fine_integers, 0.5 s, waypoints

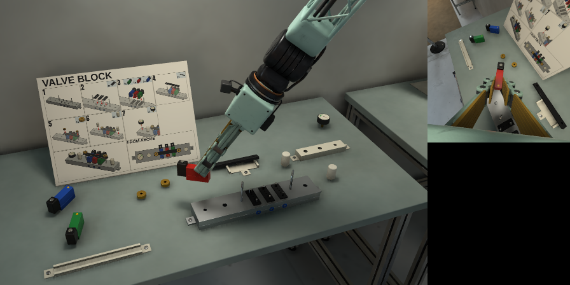R 644 -476 143, 50 -16 -85, -55 -82 -17, 21. Camera 928 338 823, -28 -76 -58, -94 34 1
64408,-47566,14315,-28669,9453,-8552,2109

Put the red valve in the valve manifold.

55193,-43737,17182,-27128,18537,-7869,44
